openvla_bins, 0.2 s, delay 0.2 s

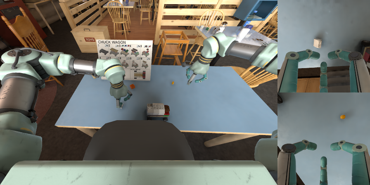R 345 -74 609, 0 62 79, 69 -57 45, 40, tips 0 -28 133, 24 14 133, -25 14 133. L -102 55 564, 0 62 78, 91 -32 25, 24, tips 0 20 133, 17 -10 132, -17 -10 133. Base. Head 0 52. Camera 1282, 0 -62 -79

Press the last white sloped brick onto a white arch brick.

128 128 128 128 128 128 72 128 128 128 128 128 128 128 128 128 126 129 130 128 128 128 43 128 128 128 128 128 128 128 128 128 128 128 128 128 128
